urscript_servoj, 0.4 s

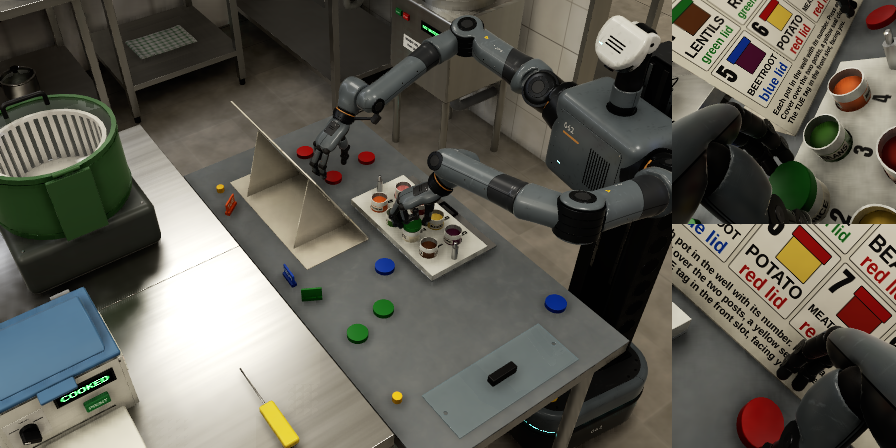R joints 43 97 -55 99 100 -38 -3, 586 -470 48, 0 0 -100, 96 26 0, 66, tips 16 6 124, 27 88 125, 6 88 125, -13 40 67. L joints 97 32 -84 91 -111 59 -120, 516 -143 79, 0 0 -100, -88 47 0, 44, tips 17 -16 123, 26 -76 124, 6 -76 124, -14 -43 57. Torso joints 586. Base. Camera 1240 1019 1349, -29 -67 -68, -90 43 -3
servoj([0.7584, 1.6957, -0.9677, 1.7232, 1.7385, -0.6669, -0.0487]) # right
rq_move(80) # right
set_thumb([0.016, 0.006, 0.124]) # right
set_index([0.027, 0.088, 0.125]) # right
set_middle([0.006, 0.088, 0.125]) # right
set_ring([-0.013, 0.040, 0.067]) # right
servoj([1.6984, 0.5632, -1.4687, 1.5826, -1.9351, 1.0245, -2.0928]) # left
rq_move(139) # left
set_thumb([0.017, -0.016, 0.123]) # left
set_index([0.026, -0.076, 0.124]) # left
set_middle([0.006, -0.076, 0.124]) # left
set_ring([-0.014, -0.043, 0.057]) # left
set_torso([0.586])
set_base([0.000, 0.000, 0.0000])

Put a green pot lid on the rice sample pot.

set_thumb([0.017, 0.005, 0.124]) # right
set_index([0.028, 0.088, 0.125]) # right
set_ring([-0.013, 0.041, 0.066]) # right
servoj([1.6951, 0.5614, -1.4721, 1.5831, -1.9407, 1.0210, -2.0887]) # left
rq_move(179) # left
set_thumb([0.017, -0.026, 0.122]) # left
set_index([0.026, -0.071, 0.124]) # left
set_middle([0.006, -0.071, 0.123]) # left
set_ring([-0.013, -0.042, 0.057]) # left
set_base([0.000, 0.000, -0.0002])
